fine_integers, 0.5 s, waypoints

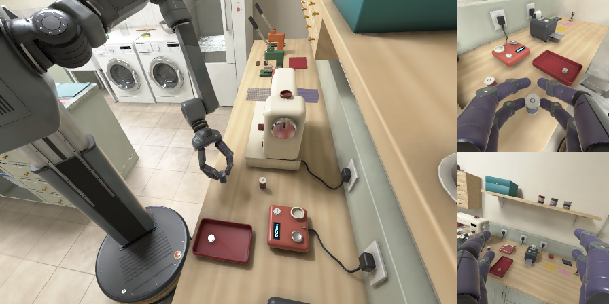R 464 -47 502, 54 84 -7, 83 -51 24, 151, tips 22 -87 176, 22 87 176, -22 87 176, -22 -87 176. L 363 479 105, 81 -9 -58, -11 -99 0, 11, tips 22 16 174, 22 -13 173, -22 -22 175, -22 22 175. Camera 809 275 695, -62 34 -71, 55 83 -10
46373,-4733,50192,-16196,-11521,-17223,15130,2211,-8740,17601,2211,8720,17607,-2211,8720,17607,-2211,-8719,17607,36258,47898,10514,27449,-1475,14213,1071,2212,1649,17390,2211,-1342,17302,-2211,-2220,17547,-2211,2183,17533

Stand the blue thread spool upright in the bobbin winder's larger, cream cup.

46350,-4735,50198,-16196,-11523,-17223,15130,2211,-8739,17601,2211,8718,17607,-2211,8718,17607,-2211,-8718,17607,51264,55376,14822,29093,6077,15134,1027,2212,1622,17379,2211,-1359,17308,-2211,-1452,17312,-2211,1344,17265
